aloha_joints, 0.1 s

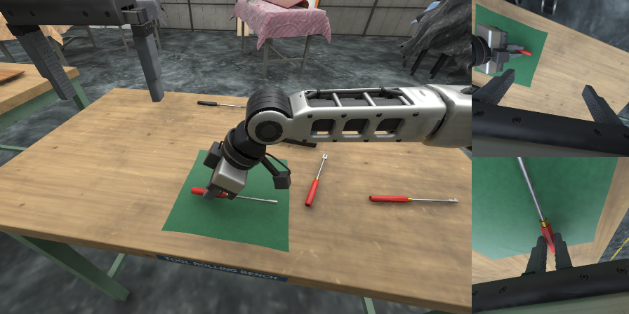R joints 90 22 -94 110 86 -58 5, 377 67 881, 6 46 -88, -99 12 0, 13. L joints 113 44 -74 105 -63 115 -110, 363 177 1102, 0 0 -100, 0 100 0, 110. Torso joints 333. Base. Camera 123 4 1212, 73 3 -68, 5 -100 0
[1.973, 0.760, -1.291, 1.839, -1.104, 2.004, -1.915, 1.00, 1.576, 0.385, -1.647, 1.915, 1.504, -1.016, 0.092, 0.12, 0.333, 0.000, 0.000, 0.000]

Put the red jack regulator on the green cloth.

[1.973, 0.760, -1.291, 1.839, -1.104, 2.004, -1.915, 1.00, 1.558, 0.382, -1.658, 1.908, 1.483, -1.003, 0.091, 0.07, 0.333, 0.000, 0.000, 0.000]
